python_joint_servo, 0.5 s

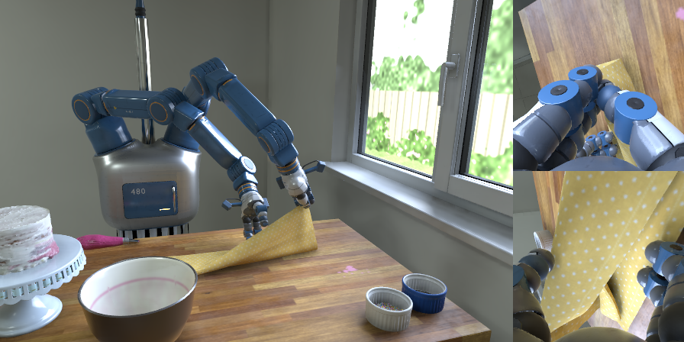R joints -45 97 6 57 -104 48 -58, 527 298 69, 79 5 -61, -61 -4 -79, 79, tips 0 -52 116, 15 50 117, -15 50 117. L joints -7 69 -50 63 -4 56 154, 556 421 153, -18 47 -86, 93 -20 -30, 0, tips 0 4 116, 16 -6 119, -18 -8 119. Torso joints 359. Camera 1453 34 469, -94 26 -23, 26 96 1
right.servo_j([-0.787, 1.694, 0.107, 1.002, -1.817, 0.846, -1.021])
right.gripper.move(0.079)
right.move_thumb(0.000, -0.052, 0.116)
right.move_index(0.015, 0.050, 0.117)
right.move_middle(-0.015, 0.050, 0.117)
left.servo_j([-0.129, 1.212, -0.871, 1.094, -0.078, 0.980, 2.681])
left.gripper.move(0.000)
left.move_thumb(0.000, 0.004, 0.116)
left.move_index(0.016, -0.006, 0.119)
left.move_middle(-0.018, -0.008, 0.119)
torso.move(0.359)

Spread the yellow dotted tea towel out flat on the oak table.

right.servo_j([-0.742, 1.769, 0.115, 0.809, -1.761, 0.799, -1.179])
right.gripper.move(0.080)
right.move_thumb(0.000, -0.051, 0.116)
left.move_thumb(0.000, 0.000, 0.113)
left.move_index(0.016, -0.005, 0.118)
left.move_middle(-0.016, -0.004, 0.118)
